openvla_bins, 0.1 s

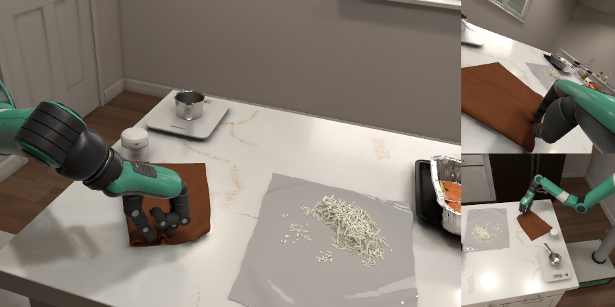R -123 134 743, 1 83 56, 95 -18 25, 2, tips 21 41 153, 24 74 156, 9 54 93. Camera 544, 7 -84 -53

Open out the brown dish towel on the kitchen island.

127 128 128 129 129 126 0 128 129 128 128 126 128 128 128 128
